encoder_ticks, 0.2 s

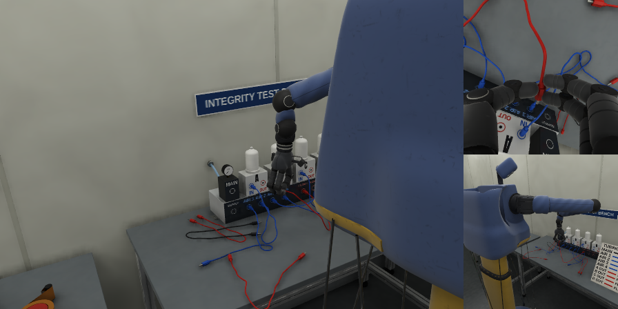R joints 83 41 -106 114 -69 -17 51, 657 -178 170, 8 4 -100, -33 94 1, 5, tips 0 -15 158, 15 13 159, -15 13 160. Torso joints 934. Base. Camera -361 719 799, 79 -52 -32, -57 -82 -6
2996,2520,839,3345,1261,1856,2628,5,0,-15,158,15,13,159,-15,13,160,934,0,0,2048

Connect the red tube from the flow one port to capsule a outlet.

3000,2504,848,3264,1249,1883,2752,0,0,3,147,15,-2,151,-15,-4,151,933,0,0,2048
